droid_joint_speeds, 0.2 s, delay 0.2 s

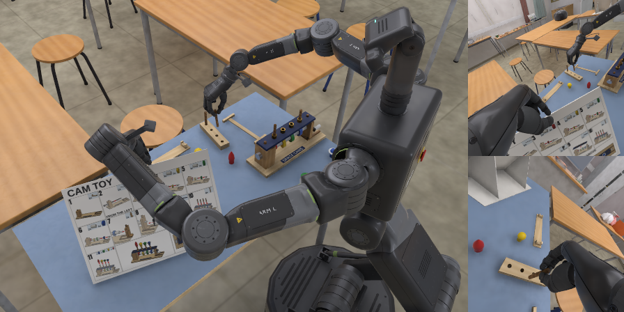R joints 94 27 -114 61 -53 37 141, 631 -126 859, 0 0 -100, 57 82 0, 3, tips 15 38 123, 21 56 125, 5 56 126, -10 40 66, -22 40 60. L joints 86 57 -64 69 112 -82 -21, 539 328 1052, -22 -27 -94, -76 65 0, 0, tips 15 -38 125, 16 -55 126, 6 -43 74, -10 -40 66, -21 -39 59. Torso joints 280. Base. Camera -96 866 1878, 38 -58 -72, -84 -54 0

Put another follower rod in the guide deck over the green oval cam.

[0.23, 0.54, 0.07, 0.78, -0.03, 0.30, -0.38, 1.00, 0.000, 0.000, 0.000, 0.000, 0.000, 0.000, 0.000, 0.000, 0.000, 0.000, 0.000, 0.000, 0.000, 0.000, 0.000, 0.00, -0.01, 0.00, -0.02, 0.00, 0.00, -0.01, 1.00, 0.000, 0.000, 0.000, 0.000, 0.000, 0.000, 0.000, 0.000, 0.000, 0.000, 0.000, 0.000, 0.000, 0.000, 0.000, 0.000, 0.000, 0.000, 0.00]
